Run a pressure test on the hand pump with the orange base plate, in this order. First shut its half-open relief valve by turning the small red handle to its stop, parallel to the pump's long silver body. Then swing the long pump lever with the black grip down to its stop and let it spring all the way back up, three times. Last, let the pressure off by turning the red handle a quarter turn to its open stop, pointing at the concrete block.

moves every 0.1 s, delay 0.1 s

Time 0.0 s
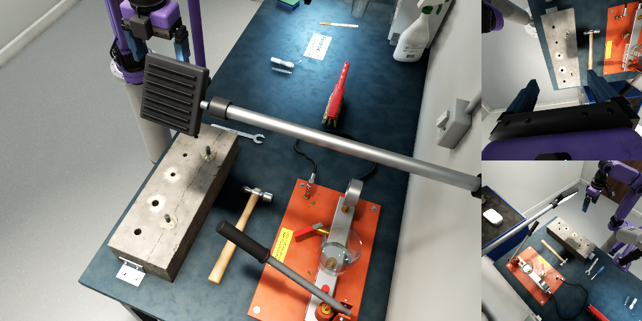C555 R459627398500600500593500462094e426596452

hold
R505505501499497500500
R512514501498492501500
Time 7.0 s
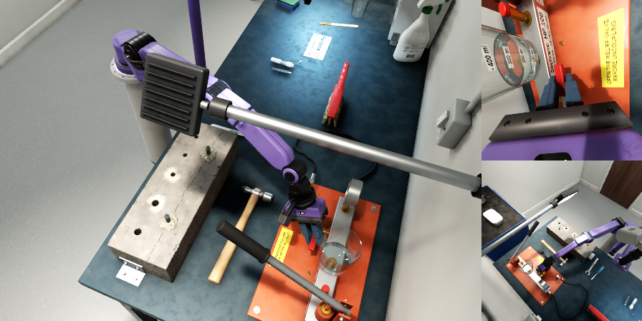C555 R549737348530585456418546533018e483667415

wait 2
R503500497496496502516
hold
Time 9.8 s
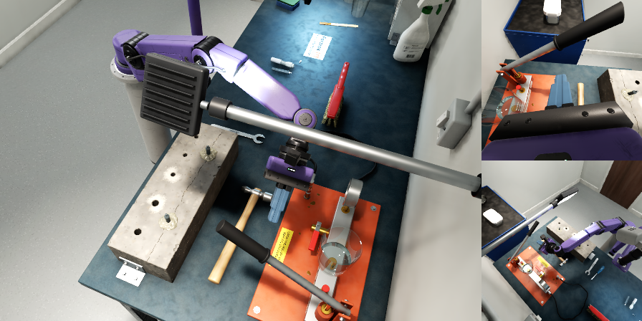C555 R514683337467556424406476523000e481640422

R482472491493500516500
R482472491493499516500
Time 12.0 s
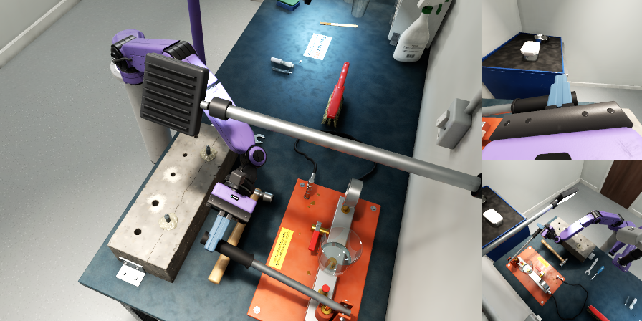C555 R480689321460523411409477536000e464638411

R492548504495500485500
R495544503496500487500e498526493
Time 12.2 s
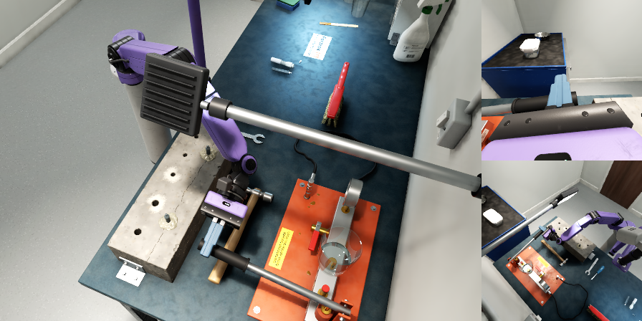C555 R478699322462523410407490536000e464643410

R497540501497500489500
R499527500499500493500
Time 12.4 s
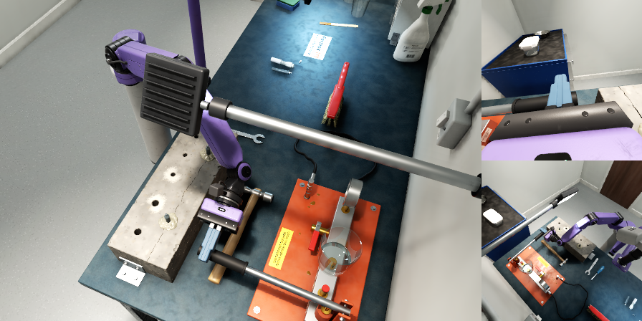C555 R477707323465523409407500536000e463648408

R500514500
hold
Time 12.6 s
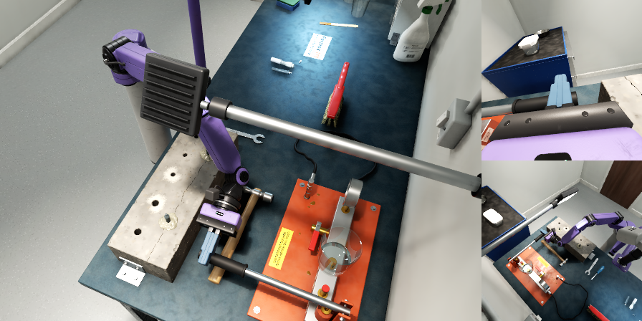C555 R476709323466523409407505536000e463648408

R500512500502500500500
R500511500
R501498500504500505500
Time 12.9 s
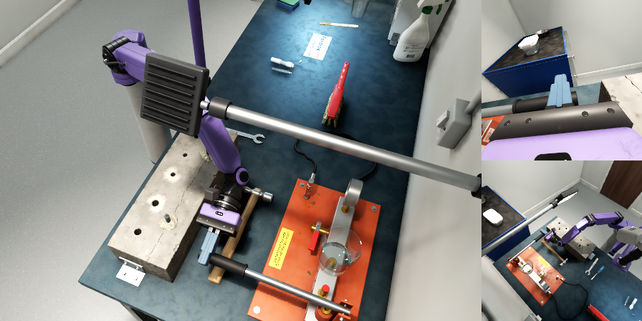C555 R476709323466523409407505536000e463648408

R502481499506500511500
R505462497506500514500
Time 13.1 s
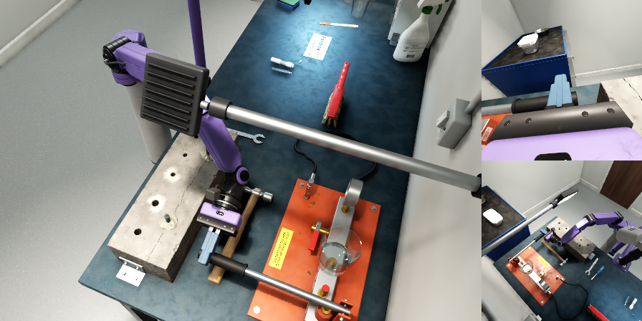C555 R477706323464524410407496536000e463645409

R509450495506500516500
R513448495507500517500
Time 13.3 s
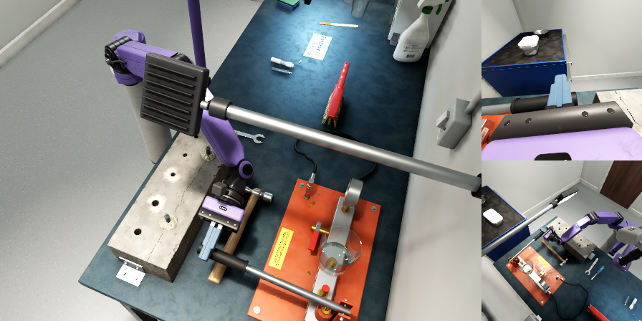C555 R478695322461524411408483536000e464640411

R516449495507500518500
R520450493507500518500
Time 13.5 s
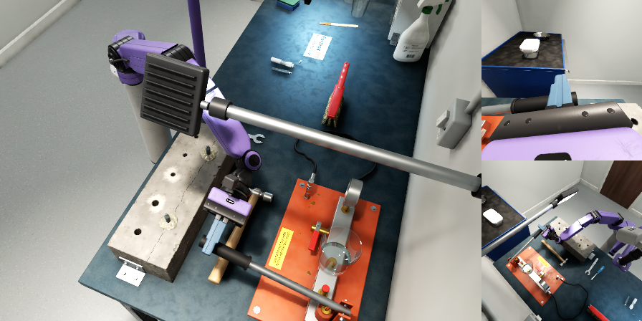C555 R481687321459523412410473535000e464638412

R524452491507500518500
R524457490506500516500
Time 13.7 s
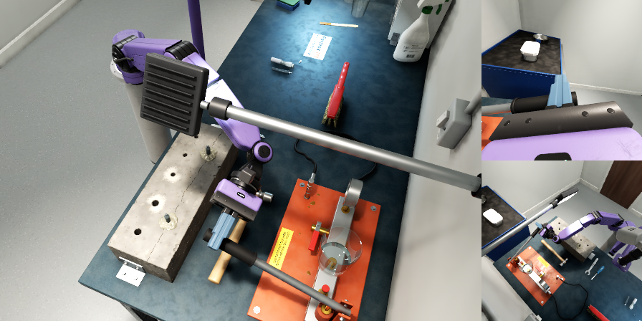C555 R487673318455522414417455532000e469637413

R523464491505500514500
R518474493504500511500
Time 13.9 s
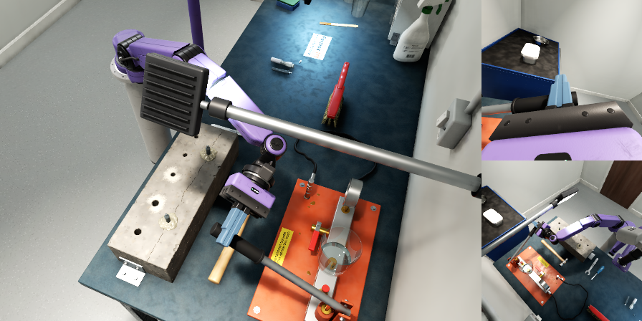C555 R491667317453521414421448531000e471639413

R511484496502500507500
R501497499500500501500
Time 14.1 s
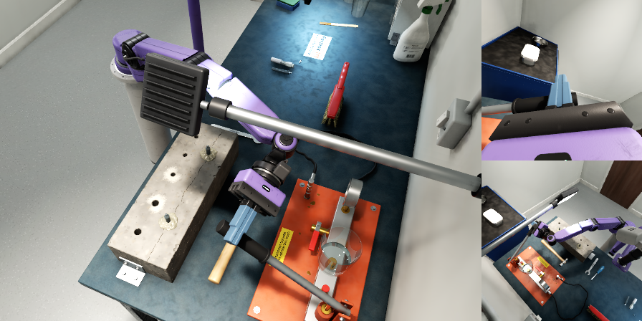C555 R494662316451520415425441529000e475644413

R492511503498500495500
R484524506495500490500
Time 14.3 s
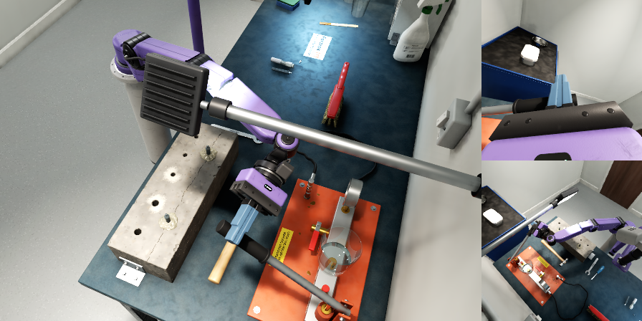C555 R493663316451520415424442530000e476645413

R479535508494500486500e483476502
R474548510495500484500
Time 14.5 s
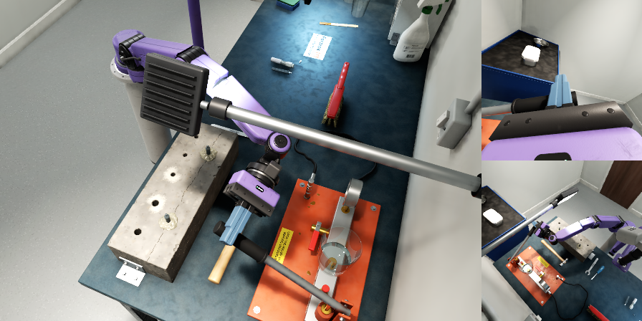C555 R490667317454520414419450532000e472640413

R475555509494500483500
R478558508494501482500
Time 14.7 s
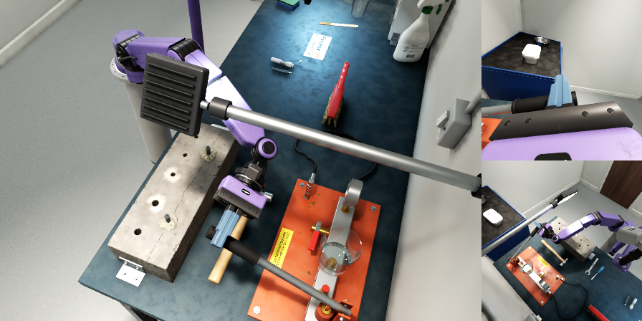C555 R485676319457521412414462533000e469636414

R482560507495501482500
R486559506496500483500
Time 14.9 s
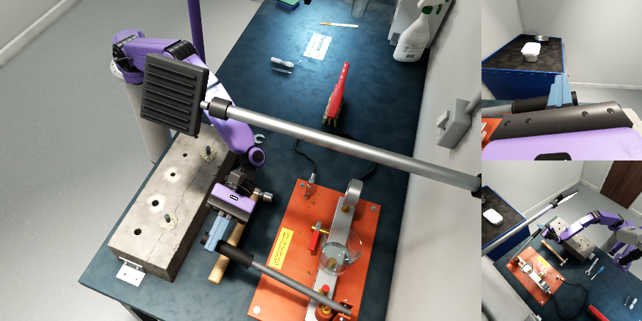C555 R481687321459521411410476536000e466636412

R490556505496500484500
R494552504496500486500
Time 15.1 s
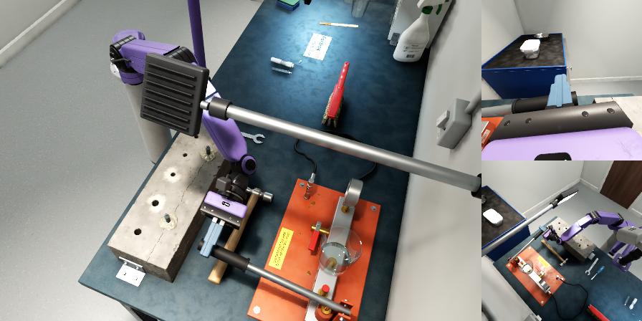C555 R477699322463522410407492536000e465641410

R496549502497500488500
R499538502499500491500
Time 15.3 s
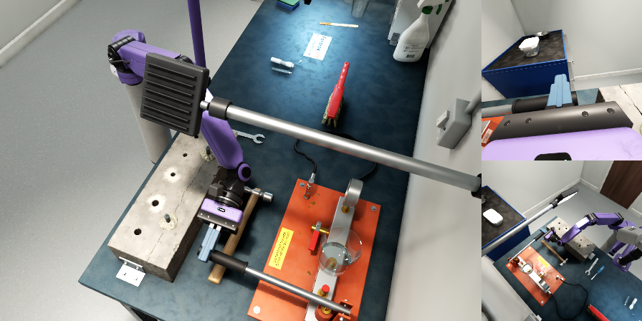C555 R476708323465522409407502537000e465646408

R500523501
hold
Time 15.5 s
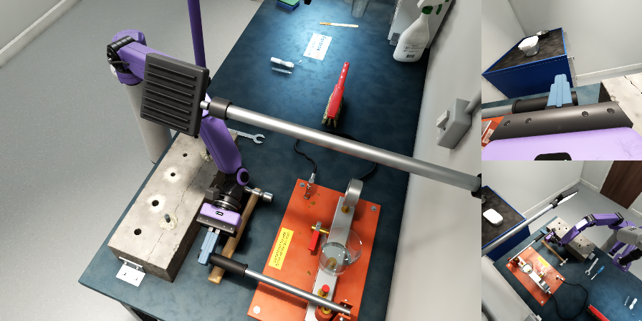C555 R476709323465521409407506537000e465647408

hold
R502498500505499506500
